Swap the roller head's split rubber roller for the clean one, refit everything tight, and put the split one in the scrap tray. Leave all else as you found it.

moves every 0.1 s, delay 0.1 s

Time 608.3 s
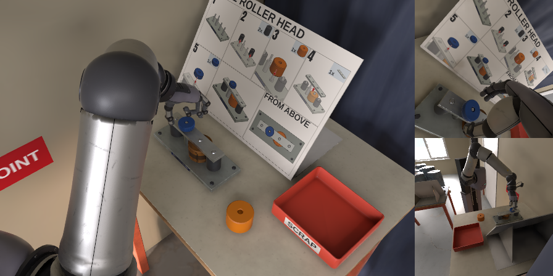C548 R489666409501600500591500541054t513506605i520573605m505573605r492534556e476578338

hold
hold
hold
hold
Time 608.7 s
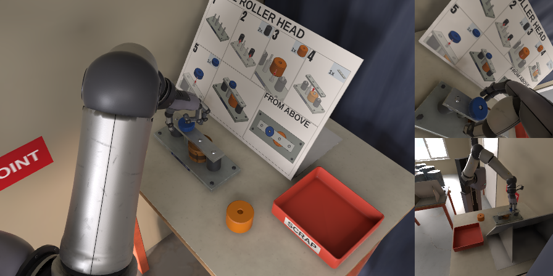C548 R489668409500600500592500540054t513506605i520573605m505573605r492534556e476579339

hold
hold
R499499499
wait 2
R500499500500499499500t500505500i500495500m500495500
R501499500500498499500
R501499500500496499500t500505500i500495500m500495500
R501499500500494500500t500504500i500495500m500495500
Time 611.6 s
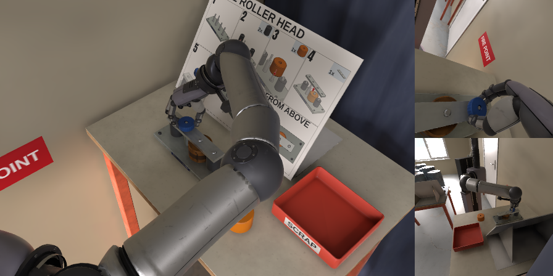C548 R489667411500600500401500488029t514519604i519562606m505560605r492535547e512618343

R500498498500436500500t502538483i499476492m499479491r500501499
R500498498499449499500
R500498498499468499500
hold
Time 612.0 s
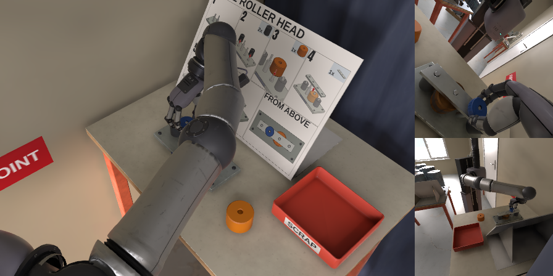C548 R489667411499600500427499432029t512519604i521560605m503560605r492536547e498621355

hold
hold
hold
hold
R499499499501502500500t503526491i498485496m501486495
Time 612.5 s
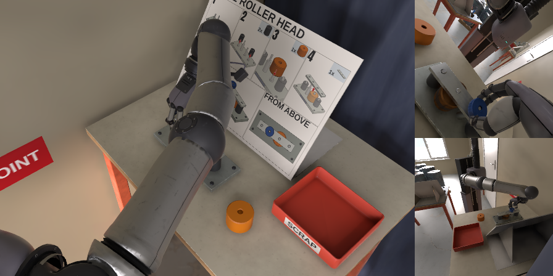C548 R489667411499600500429499429029t512519604i521560605m503560605r492536547e496621356

R499499499501505500500t500507499i499496499m501496499
R499499499501512500500t500499500i500501500m500501500e513501492
R499499499500522499500t500498500i500503500m499502500e521500487
R499499500500538499500t501498500i500503500m499503500
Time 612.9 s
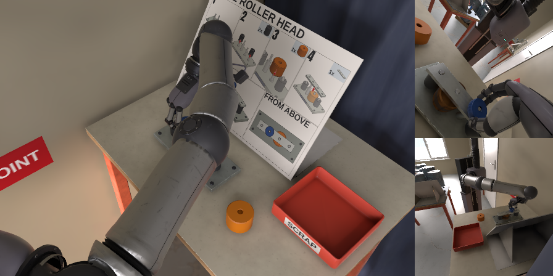C548 R489667410500600500422500437034t511516604i521562606m503562606r492536547e499621354

R499499500500554500500t501495500i500505500m500505500r500500501
R499499500501565500500t501492500i499508500m501509500r500499504
R498498499501571501500t501495500i499506500m502505500r500498506
R497498499501572501500i499501500m502501500r500498506
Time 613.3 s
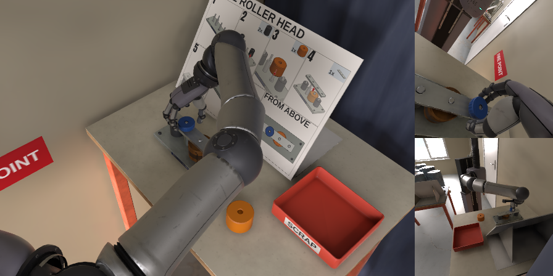C548 R490668411502600500400502503048t512509604i520570606m504570606r492534551e514618341

R497498499501573502500t500501500r500499504e534483444
R497498499501573502500t500501500r500500503e524479449
R497498499502572502500e513471457
R497498499502569502500
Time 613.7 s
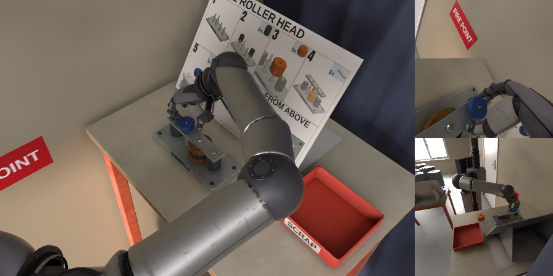C548 R490668411502600499425502566046t513510604i520568606m505569606r492534555e522611326

R496499499502565502500e479442483
R496499499502561502500e454425498
R498498499501559501500e427417510
R501497498501560501500e403421520
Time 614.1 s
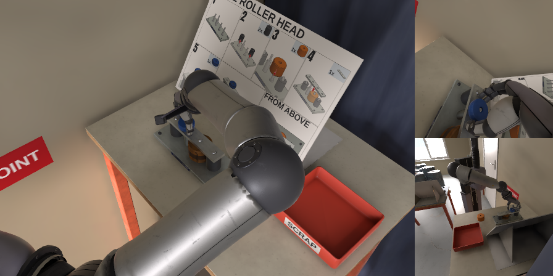C548 R488668410501600500483501599046t513510604i520568606m505569606r492534555e512591323

R503497498501564500500e392438525
R504497499501569500500e396461528
R503497501502572499500e411483529
R501498501502573499500e430499530
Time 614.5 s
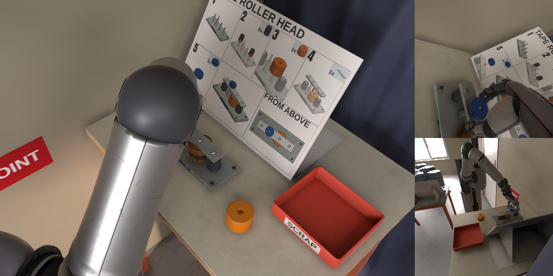C548 R489667409500600499551501586046t513510604i520568606m505569606r492534555e481575331

R500499501501573499500e447511531
R498500500501573500500e461520534
R497501499500573500500e471527536
R496501499500573500500e480533537
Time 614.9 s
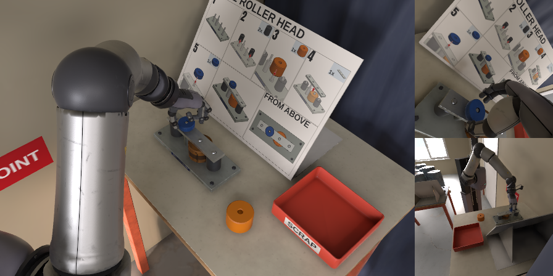C548 R490667410501600500599499515046t513510604i520568606m505569606r492534555e466579341

R496501498500572500500e488538538
R497500499500572500500e497543537
R498500499500572500500e505547535
R498500499499570500500e512549532
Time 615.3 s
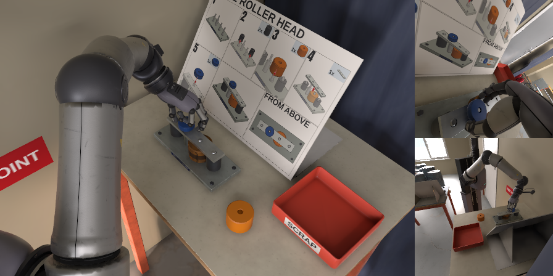C548 R489667410501600501580500440046t513510604i520568606m505569606r492534555e464591353

R498500498499562501500e515546526
R499500498499551501500e514540519
R499499498500533500500e510527511
R499499499500518500500e505515506
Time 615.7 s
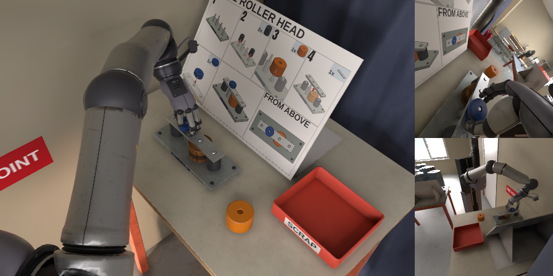C548 R489667410500600500541500409046t513510604i520568606m505569606r492534555e468604360

hold
hold
hold
hold
R499499499500498500500t500505500i500495500m501494500
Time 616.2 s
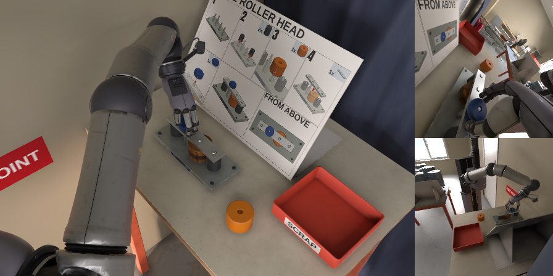C548 R489667410500600500535500406046t513510604i520568606m505569606r492534555e468606360

R499499500500495500500
R499499500500490500500t500505500i500495500m500494500
R498499500500484500500t500504500i500494500m500494500
R498498499500474500500t500504500i500494500m500494500
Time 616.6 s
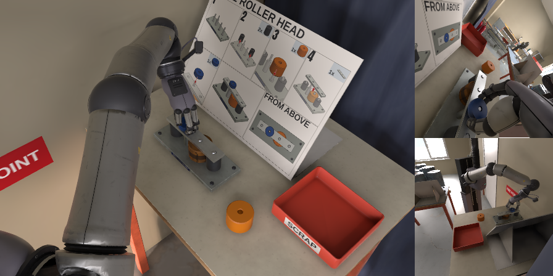C548 R489667410500600500543500410034t513515605i520562606m505562606r492534555e467604360

R499498499500463499500t500499500i500498500m500498499
R500498499500449499500t500507499i500496499m500495498r500500499e489462479
R500499500500437499500t500515497i499492498m500492497r500500498e496455472
R499498500500429500500t501521495i499490497m500490496r500500497e501452466
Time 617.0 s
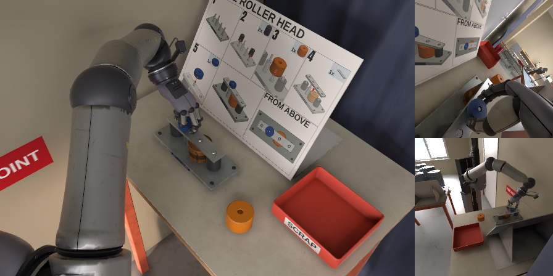C548 R489667410501600500579499439032t513516605i520560605m505560606r492534554e464594354

R499498500500425500500e505454462
R498498500500424500500t502522495i499490498m500489497r500500498e509458461
R498498500500424500500i499491498m500490497r500500498e517464461
R498498500500424500500r500500498e526470462
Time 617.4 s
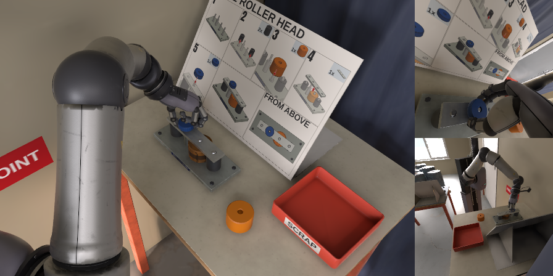C548 R489667410501600500599499516031t513516605i520559605m505559605r492534551e466580343

R498498500500424500500e536478464
R498499499500424500500r500500498e549486466
R499499499500425500500e564497468
R499499499500430500500
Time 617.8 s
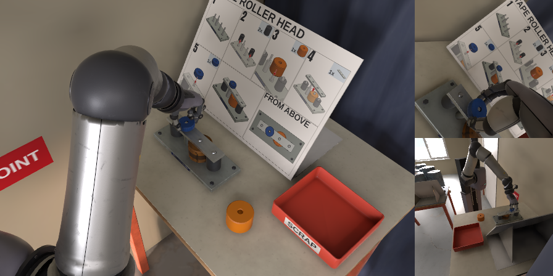C548 R489667410501600499547500588030t513517605i520560605m505560605r492534549e479575332

R499499499500435500500r500501498
R499499499501439500500
R499499499501441501500
R500499498501442501500
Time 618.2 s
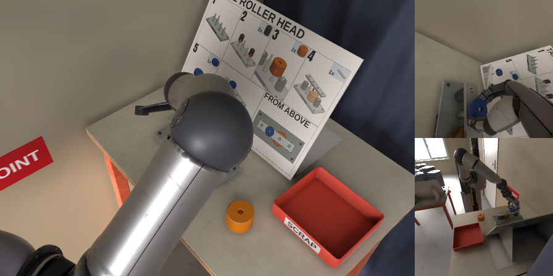C548 R489667410501600500490500599030t512517605i520560605m505560606r492535547e509587324

R501499498500440501500t503520495i499490498r500501500
R501499498500436501500
R501499498500432501500
R500499498500427501500
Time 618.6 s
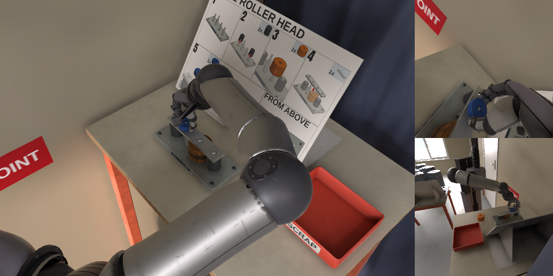C548 R490667410501600499431501572030t513517605i521560605m505560606r492536547e522608324

R500499498500425501500
R500499498500423501500
R500499498500423502500
R500500498500423501500
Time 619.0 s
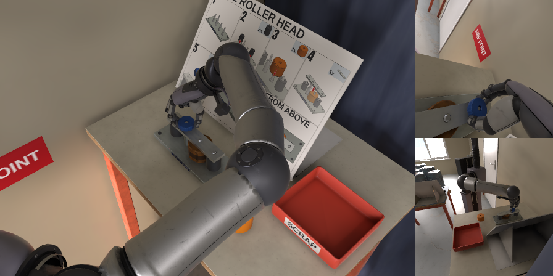C548 R489667411501600501400501500030t514518605i521561606m505561606r492536547e515616340

R500500498499430501500t501519494i498488497m500488496
R500500499499440500500
R500500499499458500500
R500499499499475499500
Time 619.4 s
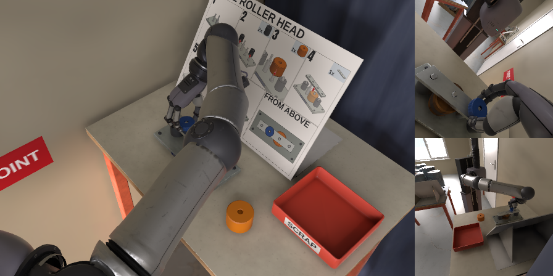C548 R489667411499600500423499437030t513517604i520560605m505561606r492536547e499620354

hold
R500499499500496499500
hold
hold
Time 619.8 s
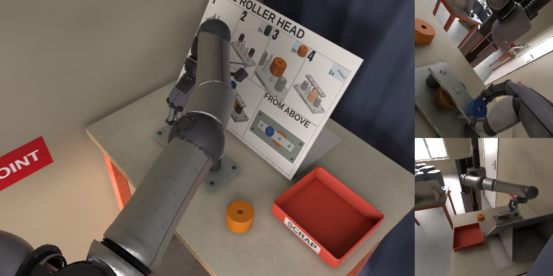C548 R489667410499600500429499429030t513517604i520560605m505560605r492536547e496621356

R500499499500501499500t502519496i498490498m500489497
R500499499500507499500t501509499i499495499m500495499
R500499500500516499500t500499500i501500500m500501500e515500490
R500500500501535499500t500499500i500502500m500502500
R500500500501552499500t501498500i500503500m500503500
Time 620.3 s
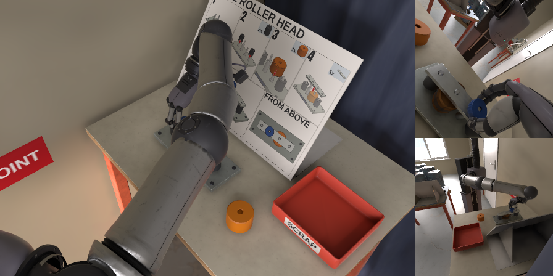C548 R489667411500600500420500440034t512515604i521561606m505562606r492536547e500621354

R500499500501565500500t501497500i499504500m500503500
R499498499501572501500t500494500i499506500m500506500r500499502
R498498499501574501500t500496500i499506500m500505499r500499504
R497498499501575501500m500503499r500498505e537483442
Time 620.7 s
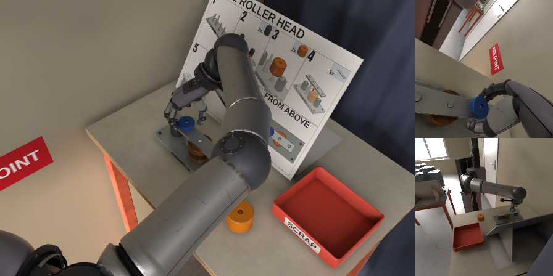C548 R490668411502600500400502507045t512511604i520568606m505569606r492535549e516616338

R497498499501574502500i500501500m500500499r500499505e527480446
R497498499501574502500i500499500m500499500r500500504e515472454
R497497499502570502500e502461465
R495497499502566502500e482444480
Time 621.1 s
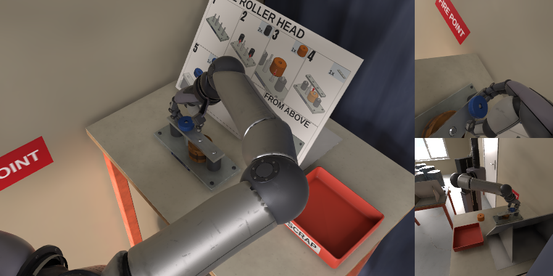C548 R490668410502600499435502576046t513510604i520569606m505569605r492534555e522608324

R495497499502562501500r500500501
R497498499502560501500
R500497499501560501500
R502497498501563501500
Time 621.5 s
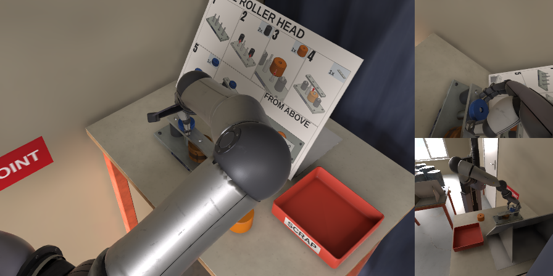C548 R489668410501600499495501600046t513510604i520569606m505569605r492534555e505585324

R503497499501566500500e386455528
R503497500502569499500e398478528
R502498501502571499500
R501499501502573499500
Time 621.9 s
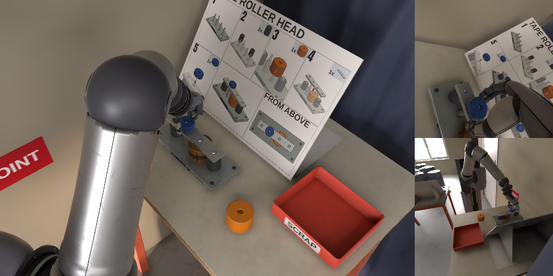C548 R490667409500600499562500579046t513510604i520569606m505569605r492534555e473574333

R499500500501574499500
R497501500500574500500e468527535
R496501499500573500500e485532537
R496501499500573500500e497537538
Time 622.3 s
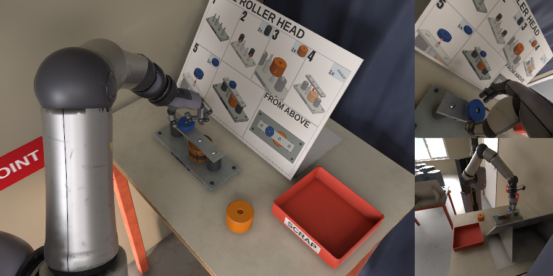C548 R490667410501600500599499510046t513510604i520569606m505569605r492534556e461581343

R496501498500573500500e510542538
R497501499500573500500e516547537
R498500499499572500500e519551534
R499500499499565500500e516549529
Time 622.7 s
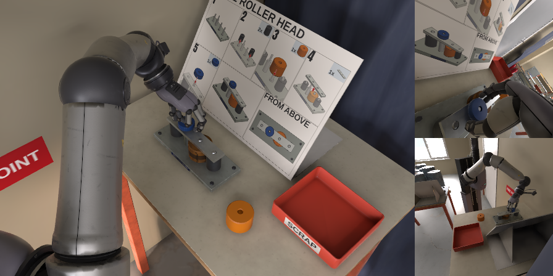C548 R489667410500600501577500437046t513510604i520569606m505569605r492534556e465594355

R499499498499555500500e514543522
R499499498499538500500e510529513
Re507517507
hold
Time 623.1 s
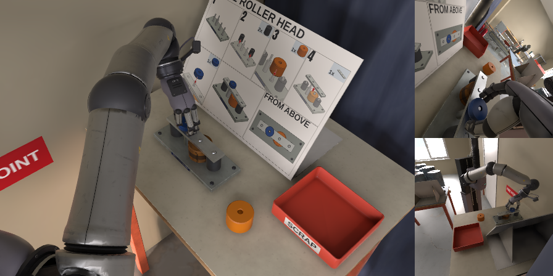C548 R489667410500600499537499407046t513510604i520569606m505569605r492534556e469605360

hold
hold
hold
R499499500501498500500t500505500i500495500m500495500
R499499499501495500500
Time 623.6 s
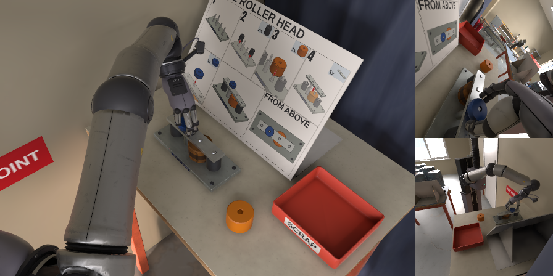C548 R489667410500600499536499407044t513511604i520568606m505567605r492534556e469606360

R499499499501491500500t500505500i500495500m500495500
R498499499500485500500t500504500i500494500m500495500
R498498500500474500500t500499500i500494500m500495500
R499498500500463500500i500494500m500498500
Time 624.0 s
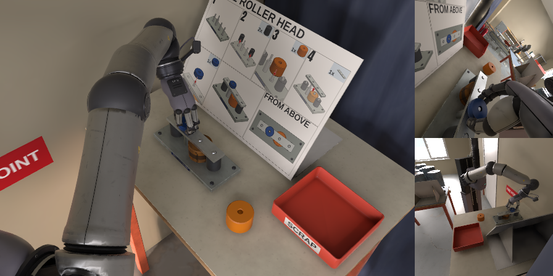C548 R489667410500600500549500413034t513515605i520561606m505562605r492534556e467602359

R499498500500448500500t500507499i500496499m500498499r500500499
R500499500500437500500t501515497i499493498m500494498r500500497e486455472
R499499500500429499500t501521495i499489497m500491497e491452466
R499498499500425499500r500500498e498454462
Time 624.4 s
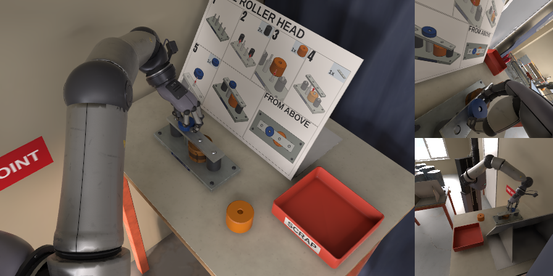C548 R489667410500600500590500456031t513516604i520560605m505560605r492534553e463590352

R499498499500424499500t501520495i499489497m500491497r500500498e506458460
R499498500500424500500r500500498e515464461
R499499499500424500500r500500498e524470463
R499499499500424500500e535477465
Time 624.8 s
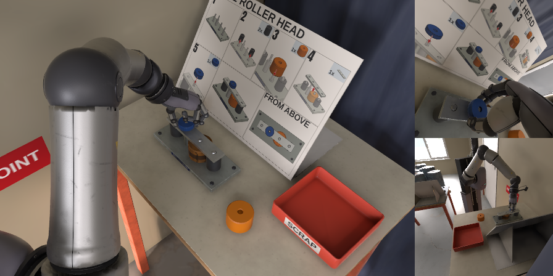C548 R489667410501600500593499536031t513516604i520559605m505559605r492534551e466578340

R499499499500424500500r500500498e549485467
R499500499500425500500e569497469
R498500499500430500500
R498500499500435500500t500520495r500501498
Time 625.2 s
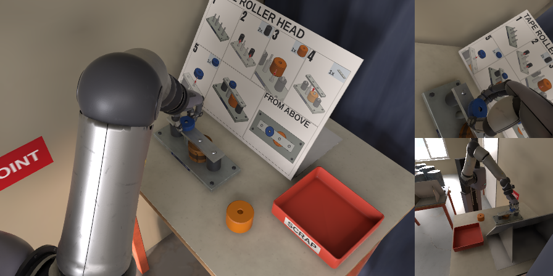C548 R489667410501600499539500592030t514517604i520560605m505560605r492534549e484575330

R498500500500439501500e611560471
R500500500500441501500e601578475
R502499500501442501500e580583483
R503499500501440501500e553577495
